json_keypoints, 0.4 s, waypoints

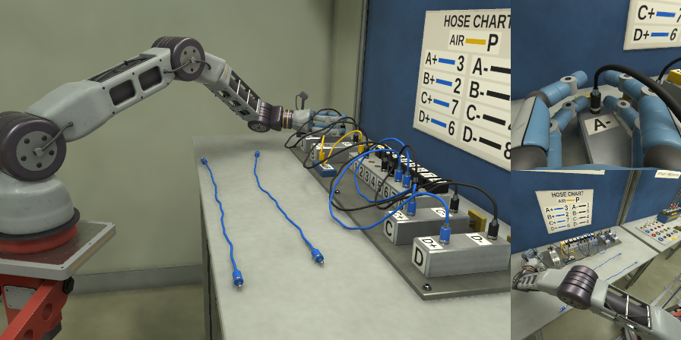R 933 -617 94, 1 -100 -4, -100 -1 4, 19, tips 19 -18 147, 18 17 146, -18 17 146, -18 -18 147. Base. Camera -469 -620 402, 93 18 -32, 19 -98 0
{"arm": {"points": [931.6, -496.9, 99.5, 952.8, -616.4, 93.4, 913.5, -617.0, 95.0], "thumb": [18.8, -17.9, 146.8], "index": [18.4, 17.4, 146.4], "middle": [-18.4, 17.3, 146.2], "ring": [-18.4, -18.5, 146.9]}, "base": [0.0, 0.0, 0.000]}

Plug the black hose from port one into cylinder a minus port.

{"arm": {"points": [931.7, -497.0, 99.1, 947.2, -616.7, 93.7, 918.7, -617.1, 95.0], "thumb": [18.8, -11.8, 146.8], "index": [18.4, 12.4, 146.4], "middle": [-18.4, 13.3, 146.2], "ring": [-18.4, -12.2, 146.9]}, "base": [-0.5, -0.3, 0.000]}
